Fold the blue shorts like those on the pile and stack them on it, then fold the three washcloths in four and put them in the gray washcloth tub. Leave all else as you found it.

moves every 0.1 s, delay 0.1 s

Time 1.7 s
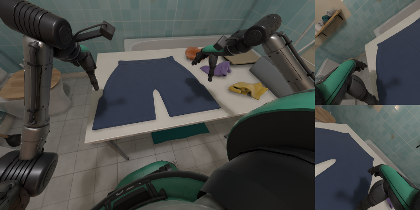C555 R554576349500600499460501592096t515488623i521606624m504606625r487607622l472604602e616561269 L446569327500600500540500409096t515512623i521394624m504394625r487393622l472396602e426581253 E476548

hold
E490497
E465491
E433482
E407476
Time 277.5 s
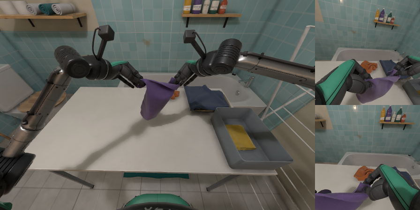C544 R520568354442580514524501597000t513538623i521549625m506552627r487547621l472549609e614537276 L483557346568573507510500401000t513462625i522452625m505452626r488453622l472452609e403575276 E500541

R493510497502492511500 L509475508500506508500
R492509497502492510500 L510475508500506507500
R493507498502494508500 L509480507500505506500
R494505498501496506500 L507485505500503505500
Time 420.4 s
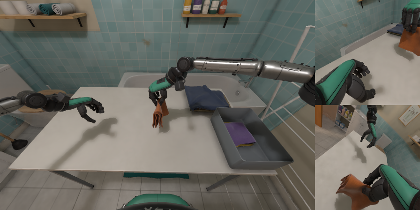C544 R503590346500600500403500523003t514533624i522551626m506551626r487547622l472549609e593527294 L427601336533594493479500402047t515485624i521422625m504422626r488422622l473420609e373539240 E500541

R527478492500512499500
R528481492500513500500
R528485492499514500500
R530487492499514499500
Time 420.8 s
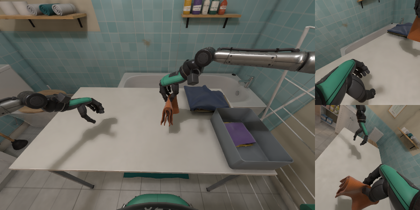C545 R516582339499600500409499541003t514533624i522551626m506551626r487548622l472549609e606522282 L428602332533594493480500402047t515485624i521422625m504422626r488422622l473420609e375539235 E500541

R531487491500514499500
R533488490500514500500e523495472
R534489490500514500500t508545476e521495471
R535490490500514499500e521500470
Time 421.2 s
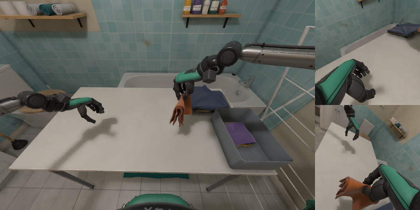C544 R527577340499600500418499558003t513533624i522550626m506551626r487548622l472549609e612520276 L427602336533594493479500402047t515485624i521422625m504422626r488422622l473420609e373539240 E500541

R536491490499514499500
R536492491499515500500
R536494491500515500500
R536495491500514499500
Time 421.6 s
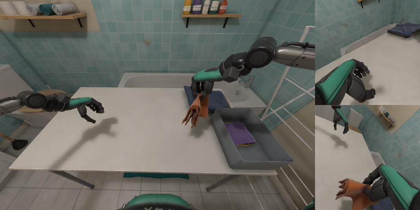C544 R545574335499600501435499576003t512533624i522550626m506552627r487548622l472549609e623523259 L427602336533594493479500402047t515485624i521422625m504422626r488422622l473420609e373539240 E500541

R536497492499513499500
R536497494499513499500
R536497495500513499500
R536498495500513499500
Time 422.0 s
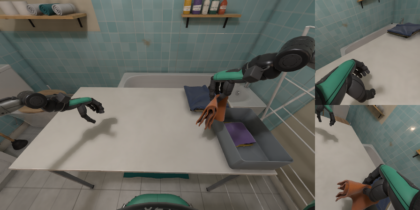C544 R560572332500600500451500587003t511533624i522550625m507552627r487548622l472549609e627530247 L427602336533594493479500402047t515485624i521422625m504422626r488422622l473420609e373539240 E500541

R536499495500513500500
R537499496500513500500
R537498496500513500500
R536498496499512499500
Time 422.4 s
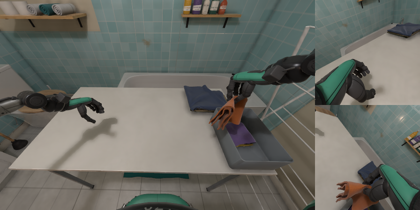C544 R576572330499600501468499595003t510533624i522549625m507552627r487549622l472549609e629536236 L427602336533594493479500402047t515485624i521422625m504422626r488422622l473420609e373539240 E500541

R536499496499512499500
R535499495500513500500e499514482
R534499493500513500500e499515482
R534501491500510500500e498514482
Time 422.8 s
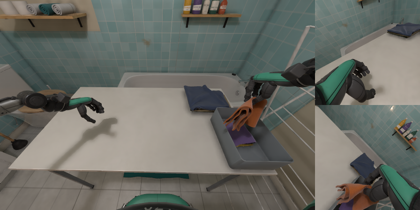C544 R589572328500600500484499599002t510533624i522549625m507552627r487549622l472549609e629539230 L427602336533594493479500402047t515485624i521422625m504422626r488422622l473420609e373539240 E500541

R534504490500508499500i496475486e497513481
R534511488499507499500e496516480
R532515487499506500500e495514478
R524521485499504500500
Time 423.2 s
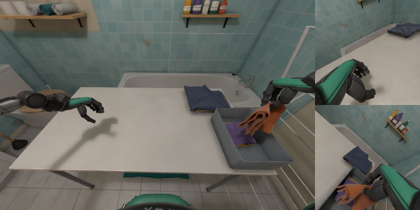C544 R606576323500600500497500600002t509533624i521549625m507552627r487549622l472549609e627548219 L427602336533594493479500402047t515485624i521422625m504422626r488422622l473420609e373539240 E500541

R514522484500503499500
R507527484
R503529485
R501526489e493510484
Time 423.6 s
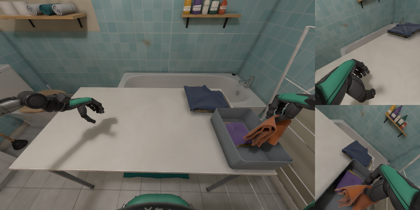C544 R610587316500600500500500600002t509533624i521549625m507552627r487549622l472549609e624552210 L427602336533594493479500402047t515485624i521422625m504422626r488422622l473420609e373539240 E500541

R500521492
R500511496
hold
hold
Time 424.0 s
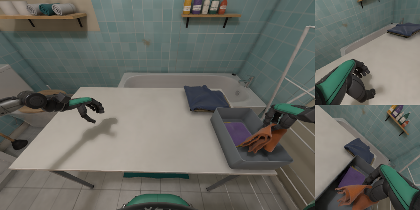C544 R610593314501600500500500600002t509533624i521549625m507552627r487549622l472549609e622554207 L427602336533594493479500402047t515485624i521422625m504422626r488422622l473420609e373539240 E500541

hold
hold
hold
hold
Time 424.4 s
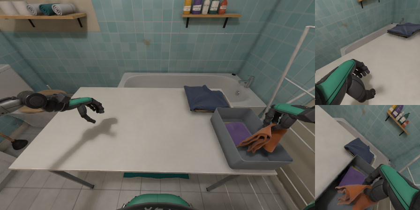C544 R610593314501600500500500600002t509533624i521549625m507552627r487549622l472549609e623554207 L427602336533594493479500402047t515485624i521422625m504422626r488422622l473420609e373539240 E500541

hold
hold
R500503499
R500507498
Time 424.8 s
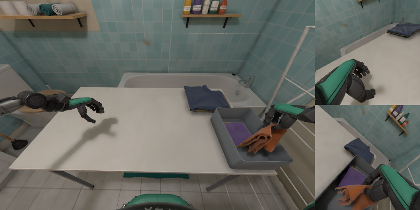C544 R610593314501600500500500600002t509533624i521549625m507552627r487549622l472549609e623554207 L427602336533594493479500402047t515485624i521422625m504422626r488422622l473420609e373539240 E500541

R499512497500501501500
R499514497
R500514498
R500514499
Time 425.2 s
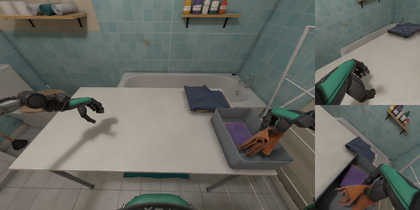C544 R609599312500600500500500600002t509533624i521549625m507552627r487549622l472549609e622554205 L427602336533594493479500402047t515485624i521422625m504422626r488422622l473420609e373539240 E500541

R500514501e500501501
R500513503499500500500e501502505
R499511507498500500500
R500510510
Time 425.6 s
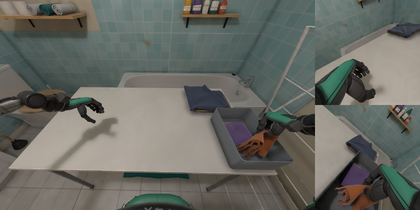C544 R609604314500600499500501600002t509533624i521549625m507552627r487549622l472549609e623554207 L427601336533594493479500402047t515485624i521422625m504422626r488422622l473420609e373539240 E500541

R500512512498501500500e509488516
R499511513t512545476e509485519
R498511512498500500500e508485520
R499510512498500500500e508482519
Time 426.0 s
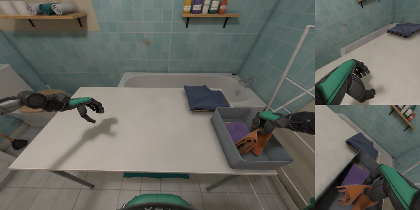C544 R609609318500600497501503600002t509533624i521549625m507552627r487549622l472549609e625550212 L427601336533594493479500402047t515485624i521422625m504422626r488422622l473420609e373539240 E500541

R500511511498500500500m499484491
R499510511498500500500
R500509511498500500500e504489519
R500510511498500500500m503483491
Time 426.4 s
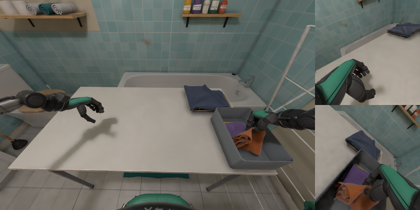C544 R609613323499600493501507600002t508533624i521549625m502552627r486549622l472549609e628544221 L427601336533594493479500402047t515485624i521422625m504422626r488422622l473420609e373539240 E500541

R499510511498500500500
R499510512498500500500
R500510512498500500500
R500510512498500500500
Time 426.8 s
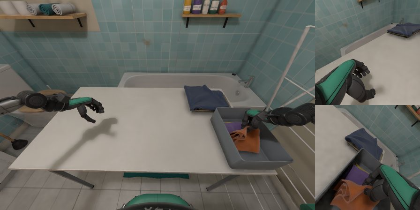C544 R609618328499599490500510599002t508533624i521548625m503552627r486549622l472549609e629540230 L427601336533594493479500402047t515485624i521422625m504422626r488422622l473420609e373539240 E500541

R500510511498500500500
R499510512498500500500
R499509512498500500500
R500509512498501500500
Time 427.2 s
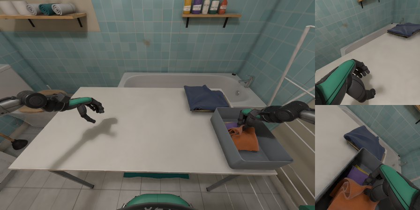C544 R609623333499599486500514599002t508533624i521548625m503552627r486549622l472549609e628538241 L427601336533594493479500402047t515485624i521422625m504422626r488422622l473420609e373539240 E500541

R500509512498501500500
R500509512498500500500
R500509512498500499500e495502519
R500509512498500500500
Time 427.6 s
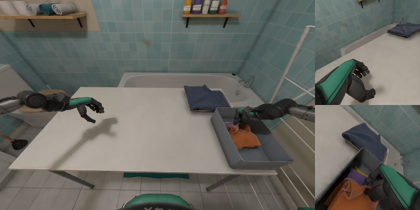C544 R609627338499599484501516599002t508533624i521548625m503552627r486549622l472549609e627537247 L427601336533594493479500402047t515485624i521422625m504422626r488422622l473420609e373539240 E500541

R500507510498500500500
R500504508
R500503504
R500501501
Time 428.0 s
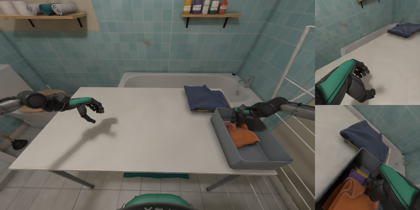C544 R609629342499598481501519598002t508533624i521548625m503552627r486549622l472549609e626538254 L427602336533594493479500402047t515485624i521422625m504422626r488422622l473420609e373539240 E500541

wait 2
L500500500
Rt512545477m502484491r501498499
R500500501501500500500t510534485i498487493m501493494r500504500l498506501
R500500502503500500500t508508497i500510501m500511499r499516500l498517501
R500500503505500500500t507488501i500522501m501518500r500520500l500525500
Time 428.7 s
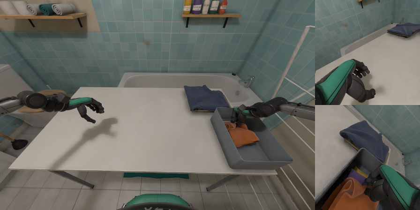C544 R609629342500598482501518598003t508533624i522548625m503553627r487551623l472550610e626538254 L427602336533594493479500402047t515485624i521422625m504422626r488422622l473420609e373539240 E500541

R500500505506500500500t507483501i498523500m501514499r501519499l501518499
R500499505507500500500t505481501i497520498m501515498r502512499
R500499504507500500500t503486500i499509499m500507499l501505499
R500499503505500500500i500501500m500503500r500502500
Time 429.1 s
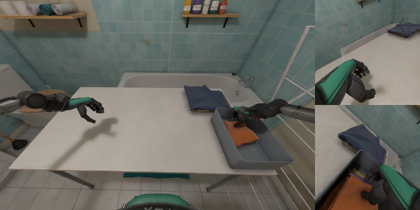C544 R609629344500600490500510600036t515521624i521573625m504571625r487573622l471573609e626538252 L427602336533594493479500402047t515485624i521422625m504422626r488422622l473420609e373539240 E500541

R500500502504499500500l501503500
R500500501
R500500500501500500500t501500500
Rt500501500
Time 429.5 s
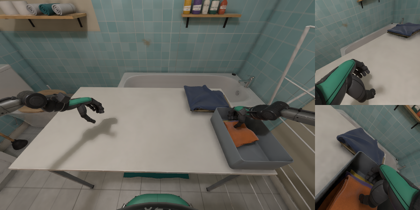C544 R609629345500600496500504600046t516514624i521574625m504574625r487575622l472577609e626539251 L427602336533594493479500402047t515485624i521422625m504422626r488422622l473420609e373539240 E500541

Rt500502500
Rt499503500
Rt499504500
R500496501t499504500
R500490502501500500500t500504500
R501484502503500500500t500504500
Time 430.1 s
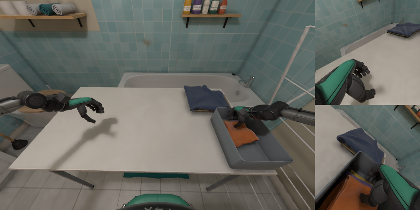C544 R609629345500600496500504600043t515517624i521574625m504574625r487575622l472577609e626539251 L427602336533594493479500402047t515485624i521422625m504422626r488422622l473420609e373539240 E500541

R501480502503500500500
R500479500502500500500t500501500
R500479498
R499479497
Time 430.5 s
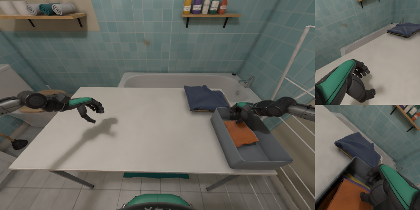C544 R609621346500600500500500600039t516520624i521574625m504574625r487575622l472577609e627538247 L427602336533594493479500402047t515485624i521422625m504422626r488422622l473420609e373539240 E500541

R499479496
R499479494
R499480492
R499483493
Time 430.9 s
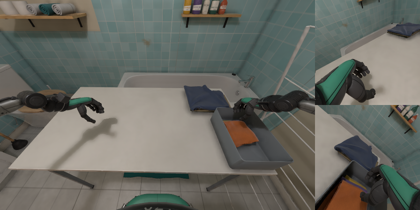C544 R609611344500600500500500600039t516520624i521574625m504574625r487575622l472577609e629537240 L427602336533594493479500402047t515485624i521422625m504422626r488422622l473420609e373539240 E500541

R499488494
R500494497
hold
R500500500
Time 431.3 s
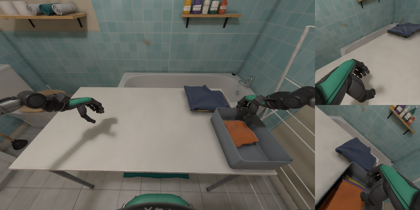C544 R608607342500600500500500600039t516520624i521574625m504574625r487575622l472577609e629537238 L427602336533594493479500402047t515485624i521422625m504422626r488422622l473420609e373539240 E500541

hold
R499499500t499496500i500503500m500503500r500503500l500503500
R496494500t499491500i500509500m500509500r500508500l501506500
R492489500t500486500i500514500m500514500r500513500l500513499
R487484500500501499500t500486500i500513500m500513500r500513500l500513499
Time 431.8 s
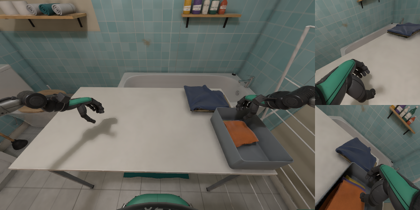C544 R607605342500600500500500600051t515514624i521580625m504580625r487580622l473581609e629537238 L427602336533594493479500402047t515485624i521422625m504422626r488422622l473420609e373539240 E500541

R483481499
R480483499500500500500
R479488499
R477491500500500501500
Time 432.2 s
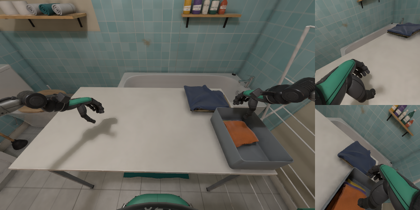C544 R601599342500600500501500600072t515503624i521590625m504590625r487591622l472593608e629537238 L427602336533594493479500402047t515485624i521422625m504422626r488422622l473420609e373539240 E500541

R476493499500500502500
R475494499
R474495499500500502500
R472496498
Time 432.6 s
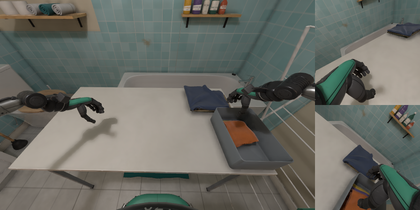C544 R589595342498600500501500600073t515503624i521590625m504590625r487591622l472593608e628536242 L427602336533594493479500402047t515485624i521422625m504422626r488422622l473420609e373539240 E500541

R473497498500500502500
R477498498
R483499498
R490500499500499501500
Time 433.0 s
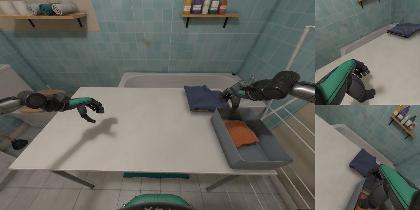C544 R579594341496600500501500600073t515503624i521590625m504590625r487591622l472593608e628535246 L427602336533594493479500402047t515485624i521422625m504422626r488422622l473420609e373539240 E500541

R497500500
hold
hold
R494499498500500501500t500498500i500502500m500502500r500502500l500502499 Lt500502500i500497500m500497499r500497500l500497500
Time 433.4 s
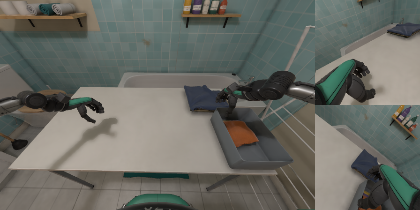C544 R577594341495600500500500600073t515503624i521590625m504590625r487591622l472593608e628535246 L427602336533594493479500402047t515485624i521422625m504422626r488422622l473420609e373539240 E500541

R488498496t500493500i500508500m500508500r500508500l500506497 Lt500508500i500492500m500492499r500491500l500491500
R480498493500498502500t500488500i500513500m500513500r500513500l500510495e500496504 Lt500513500i500486500m500486500r500486500l500487498
R475498492499497503500t500488499i500512499m500513500r501510500l500509496e500496505 Lt500517500i500484500m500484500r500483500l500486496
R473497491500498504500i500507499r500508499l500505498e499496507 Lt500518500i500486501m500483501r500483499l500487494
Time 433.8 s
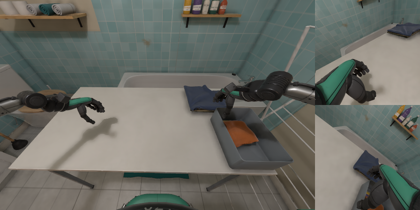C544 R572594339493600500499500600088t515495624i521599625m504598626r487599622l472598605e627535247 L427602336533594493479500402062t515492624i521414625m504414625r487414622l472410609e373539240 E500541

R473498490500498504500l500502499 Lt500515499i500486499m500485500r500485499l500490496
R473497491500497503500l500501499 Lr500492500l499492496
R473498490499497503500r500501500 Lr500496500
R473497491499498504500
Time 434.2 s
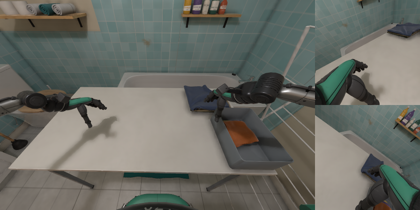C544 R560593335488599500495500600096t515488623i521605625m504606625r487607621l472603603e627533250 L427602336533594493479500402096t515511623i521396625m504395626r487394622l472398604e373539240 E500541

R474497491500498504500
R479498493500498503500
R485499495
R492499497500499501500
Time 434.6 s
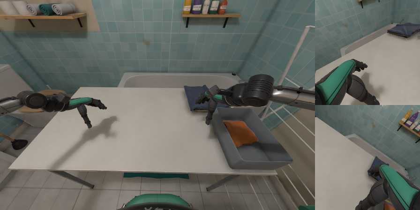C544 R549592332483599499492500600096t515488623i521605625m504606625r487607621l473601604e625533254 L427602336533594493479500402096t515512623i521396625m504394625r487393622l472395602e373539240 E500541

hold
hold
hold
R500500500
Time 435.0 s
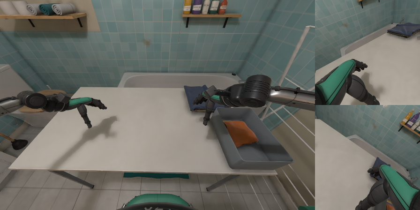C544 R547591331483598498491500600096t515488623i521605625m504606625r487607621l473601604e625533255 L427602336533594493479500402096t515512623i521396625m504394625r487393622l472395602e373539240 E500541

hold
hold
hold
hold
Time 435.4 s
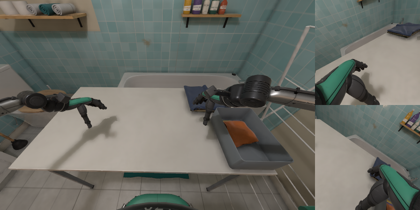C544 R547591331483598498491500600096t515488623i521605625m504606625r487607621l473601604e625533255 L427602336533594493479500402096t515512623i521396625m504394625r487393622l472395602e373539240 E500541

hold
hold
hold
hold
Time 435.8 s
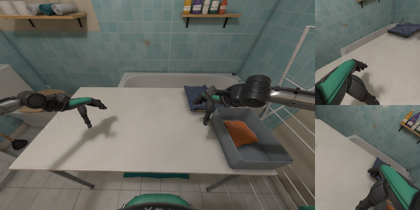C544 R547591331483598498491500600096t515488623i521605625m504606625r487607621l473601604e625533255 L427602336533594493479500402096t515512623i521396625m504394625r487393622l472395602e373539240 E500541

done
